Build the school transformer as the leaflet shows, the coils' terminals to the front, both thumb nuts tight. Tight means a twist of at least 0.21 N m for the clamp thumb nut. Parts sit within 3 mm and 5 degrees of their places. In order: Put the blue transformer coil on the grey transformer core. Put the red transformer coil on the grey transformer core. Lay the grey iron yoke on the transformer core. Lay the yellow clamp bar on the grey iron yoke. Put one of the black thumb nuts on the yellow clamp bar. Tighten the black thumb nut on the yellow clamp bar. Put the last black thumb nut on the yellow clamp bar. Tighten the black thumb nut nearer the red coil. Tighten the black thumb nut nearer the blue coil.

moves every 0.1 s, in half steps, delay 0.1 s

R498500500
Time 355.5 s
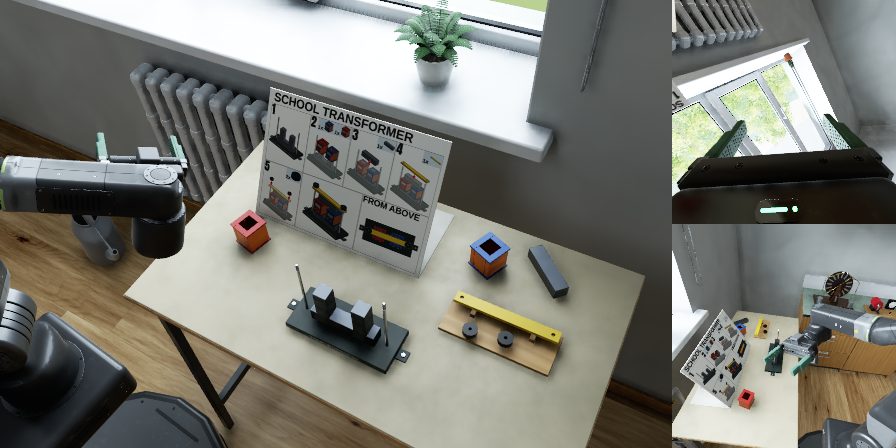C550 R399679453464507593414458470110e344619391

B500498500
B500492500
B500485500
R502500498 B500477500
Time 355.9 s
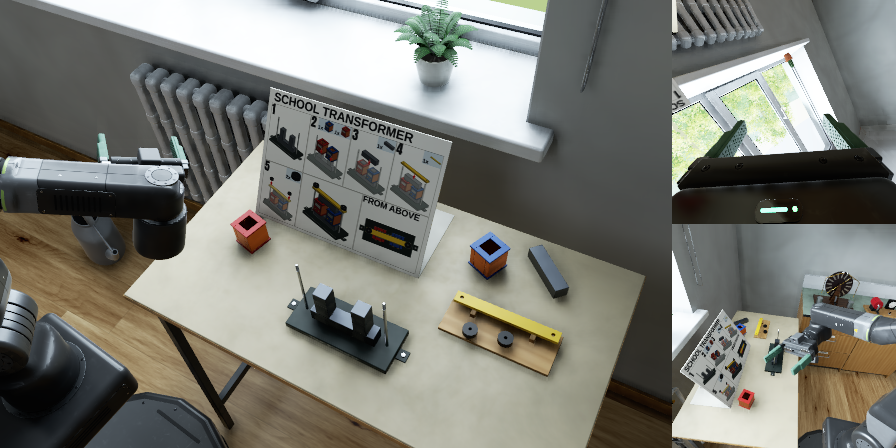C550 R401679451464507593414458470110e346619389

B500470500
B500463500
B500457500
B500451500
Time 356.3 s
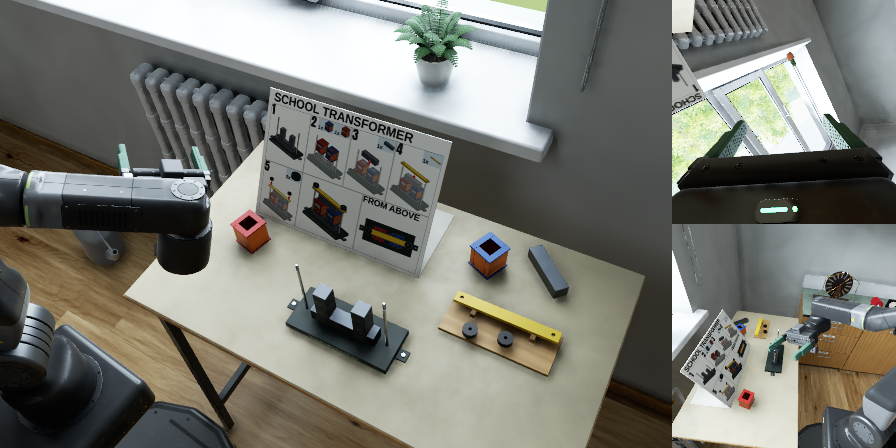C550 R412679444464507593414458470110e355619383

B500446500
B500442500
B500438500
B500434500
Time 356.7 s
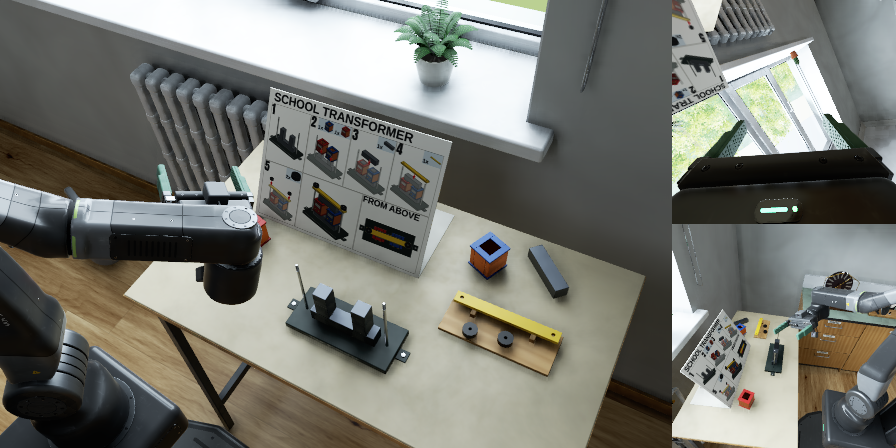C550 R432679429464507593414458470110e374619369

B499432500
B499430500
B500430499
B500430499
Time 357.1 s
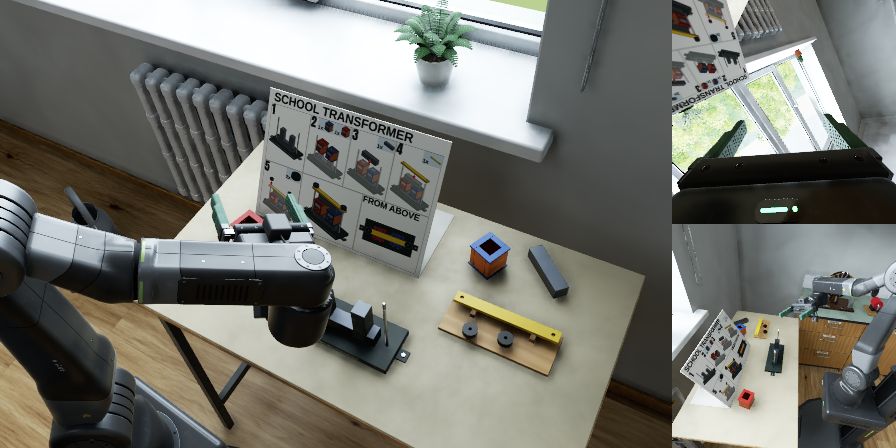C550 R460679409464507593414458470110e405619347

B500431500
B500432500
B500435500
B500438500
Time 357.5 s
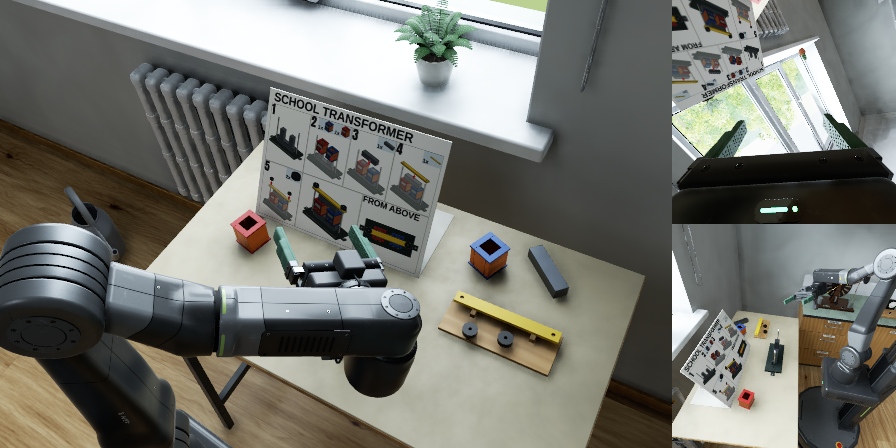C550 R484679391464507593414458470110e429619329

B500442500
B500447500
B500453500
B500459500
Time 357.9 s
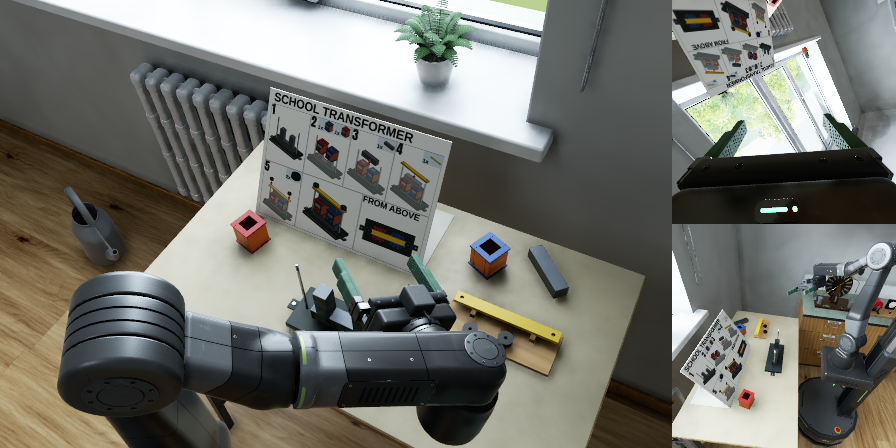C550 R503679377464507593414458470110e448619315

B500465500
B500472500
B500479500
B500486500
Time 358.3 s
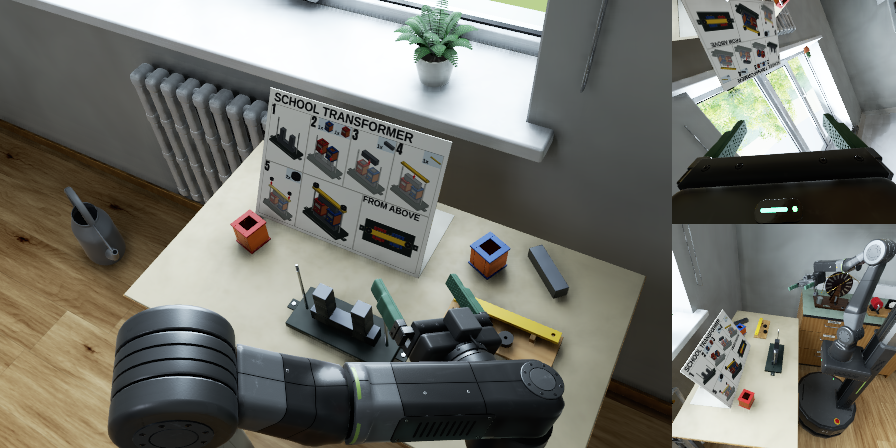C550 R514679370464507593414458470110e458619307

hold
hold
hold
hold
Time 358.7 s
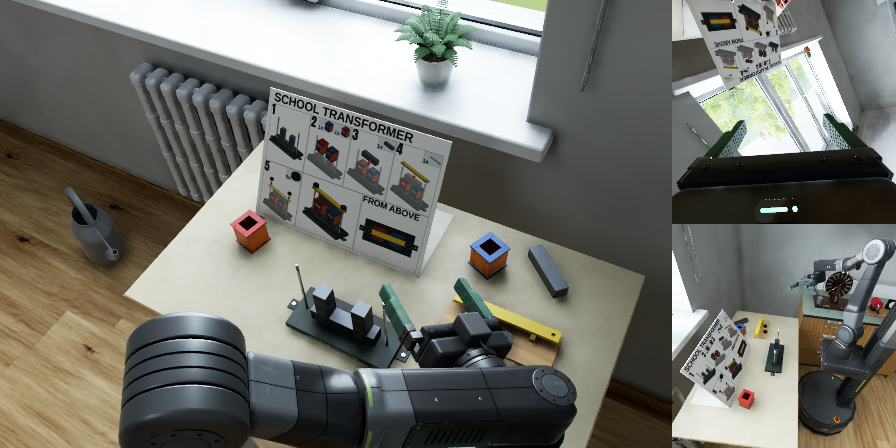C550 R515679369464507593414458470110e460619306

hold
hold
hold
R505512513499498494468
R512524527499496487500
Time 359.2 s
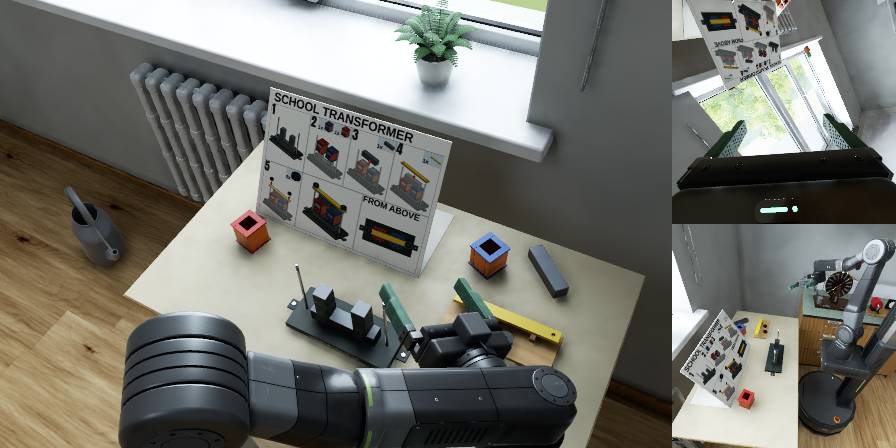C550 R515680370464508593413460470110e461619307

R517528532501494478500
R516526530501492469500
R514528528499490465500
R514528528499488465500
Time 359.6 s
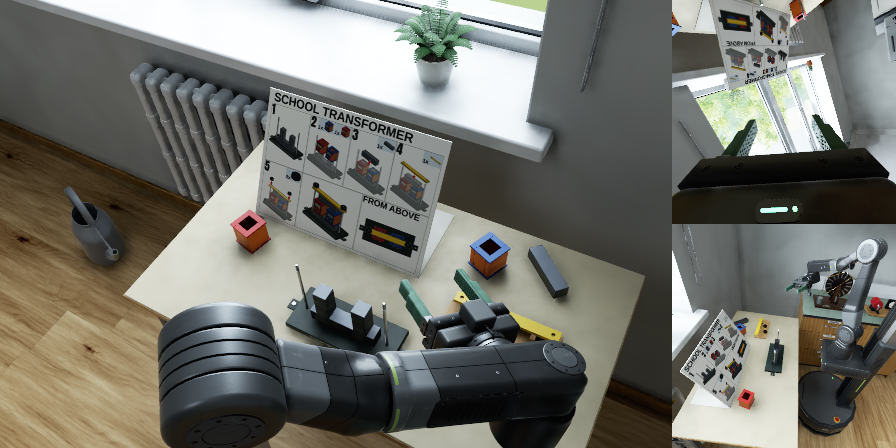C550 R519686376461514591409475465078e466620309

R514528528501486466500
R514526528501486466500
R513526525501486466500
R513526525501486466500
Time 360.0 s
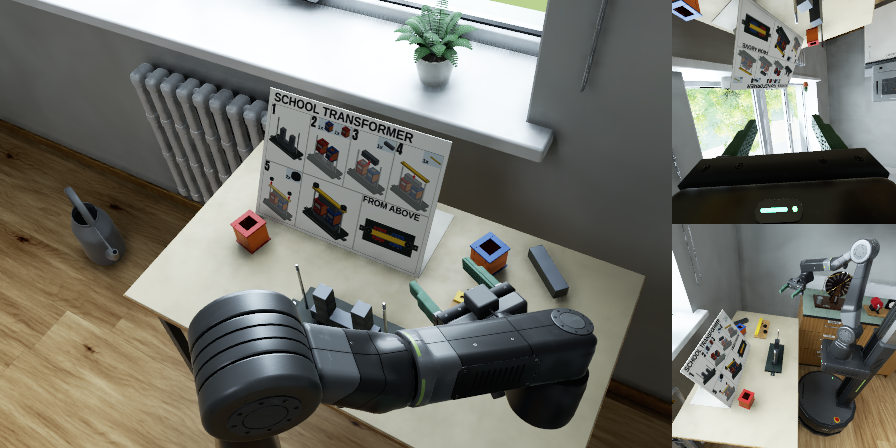C550 R523693383456526586411503454078e474622313

R515526526503486466500
R512526527503484466500
R513526525503482466500
R513524525503482468500
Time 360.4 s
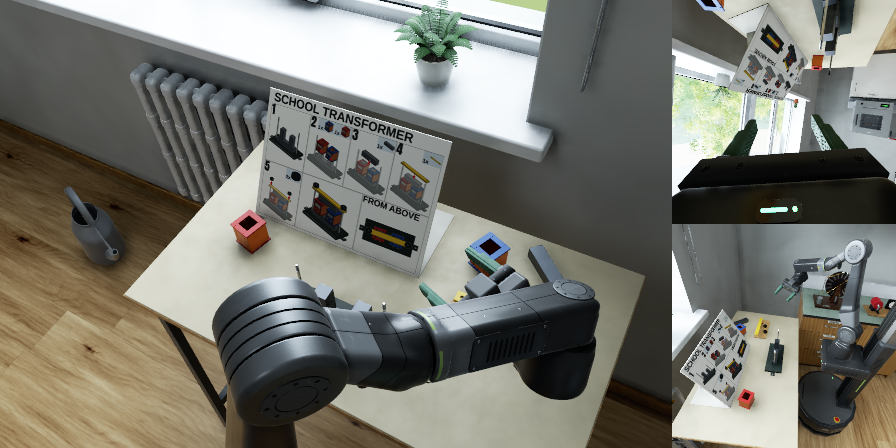C550 R526699388454536581422527444078e479624318

R513524525505482468500
R513524525505482468500
R513526523505482468500
R513524523505480468500
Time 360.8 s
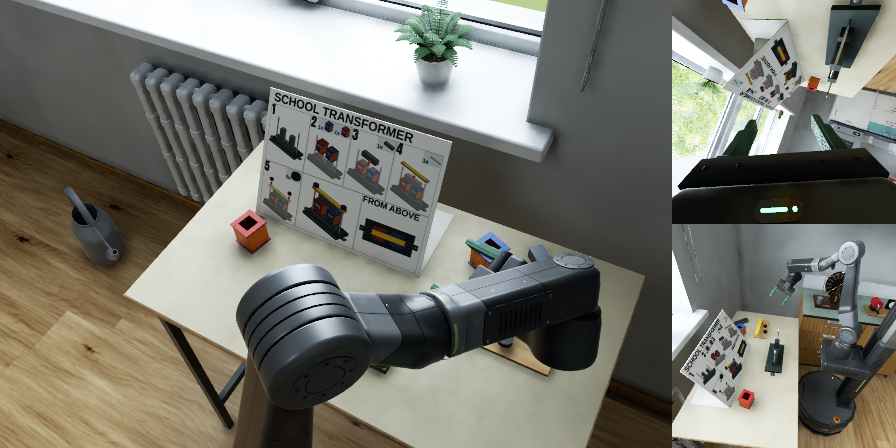C550 R529704393452543577437544436078e483626321

R513524523504480470500
R513524523504480470500
R513524523504478470500
R513522523504478470500
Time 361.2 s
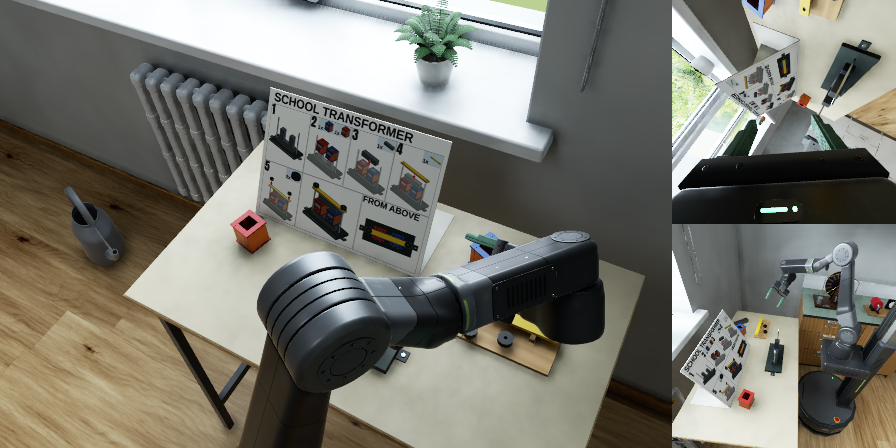C550 R533710399451553570463560429078e488629327

R513522523506478471500
R511522523506478471500
R511524523506476473500
R514522521506476473500
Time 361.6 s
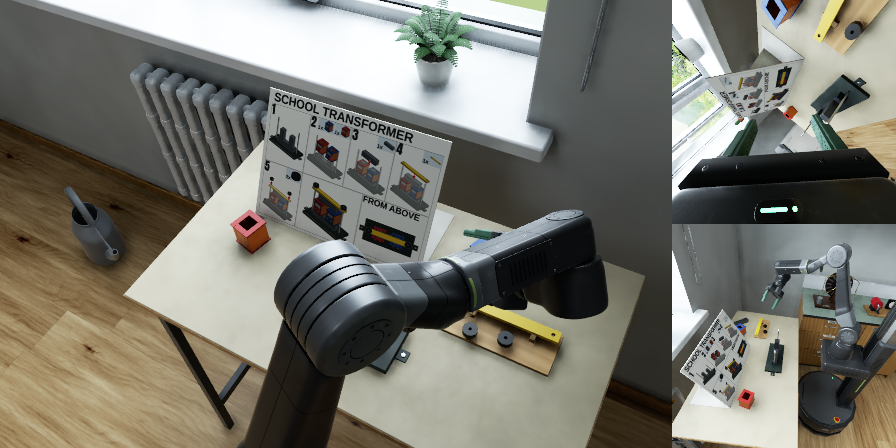C550 R537715405452561563490568427078e491632333

R514522521506476473500
R512522521506476473500
R512522521506474473500
R513522523506474475500
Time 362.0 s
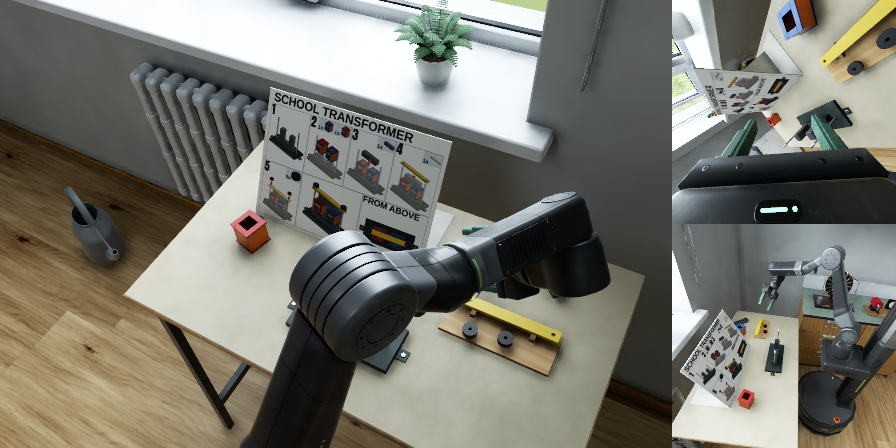C550 R539720409453567558515570431078e494634337

R513522523506474475500
R514522521506474475500
R514520519508474475500
R514520521508474475500
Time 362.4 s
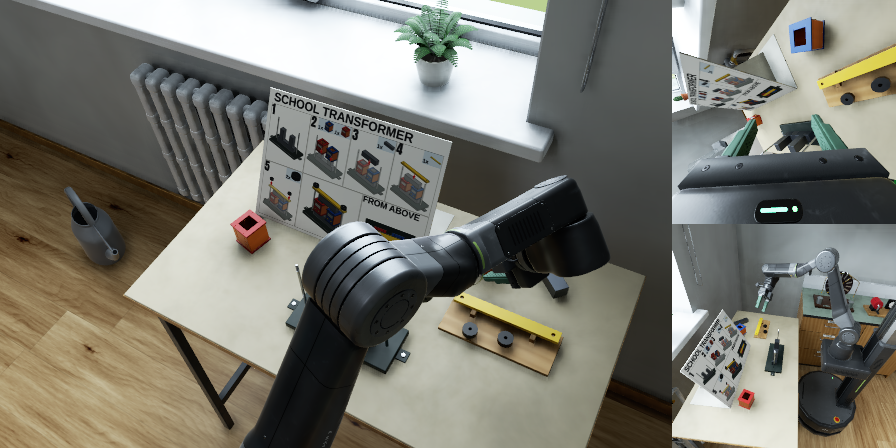C550 R544726415456574551545567441078e497639343

R511522523505472477500
R514522521505472477500
R514522521507472477500
R512520521507472477500
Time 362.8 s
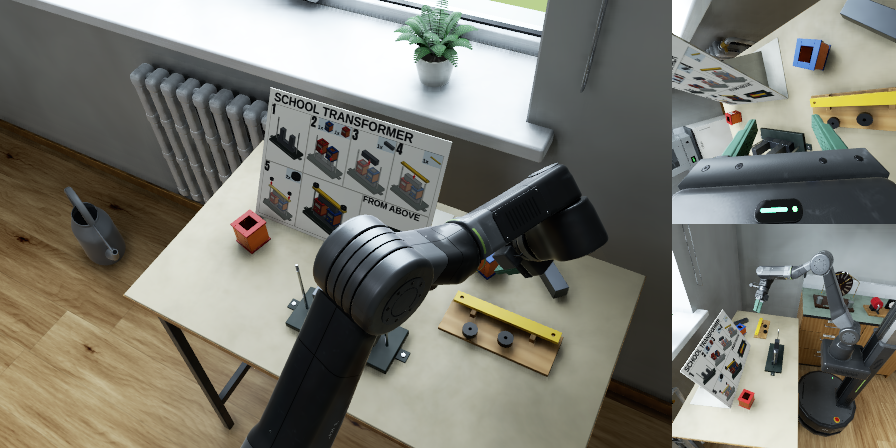C550 R547730419459579546565561454078e499641348

R514520521505472477500
R514520521505470477500
R514520521505470479500
R514520519505470479500
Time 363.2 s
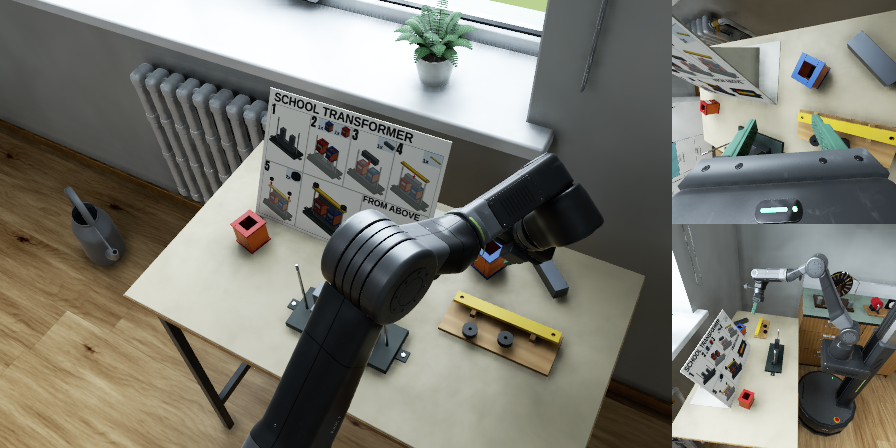C550 R550735424463584540583549474078e500645353

R514520521505470479500
R512520521505470479500
R514518521507470479500
R514520519504470480500
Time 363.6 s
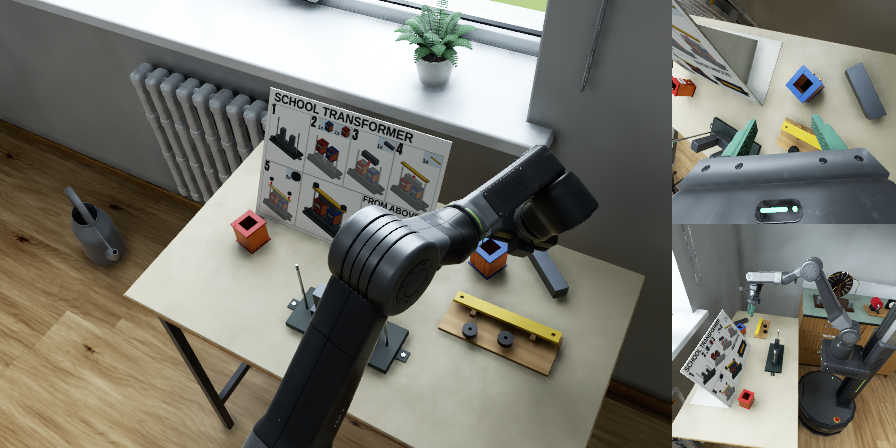C550 R554741430469588535594534499078e502651359

R514520521504470480500
R514520521504470480500
R514518519504468480500
R512520519504468480500
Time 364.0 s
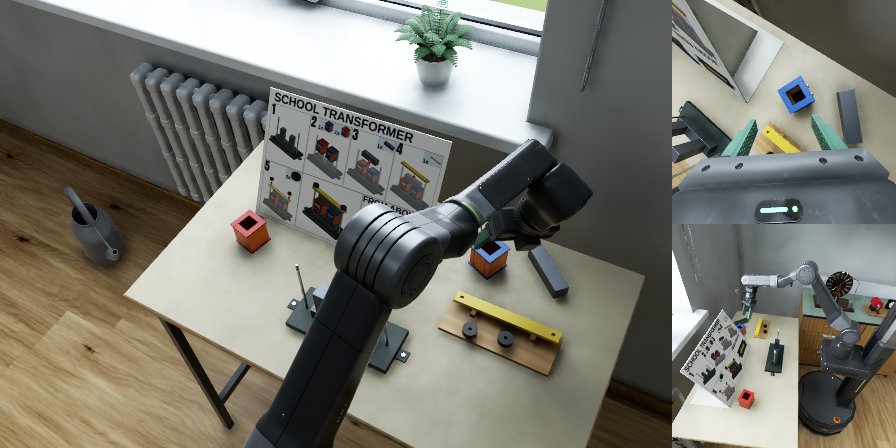C550 R557745434473591531596521520078e503654363

R508522518504468480500
R507522516504468480500
R505526513502470482500
R501528513501474484500
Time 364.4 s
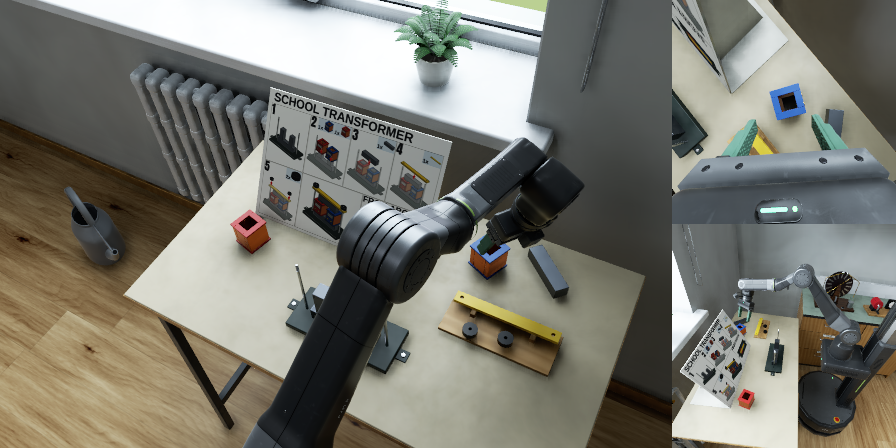C550 R560751438480594527588505546078e504659369

R497528512502482490500
R496526507501488494500
R499516504
hold
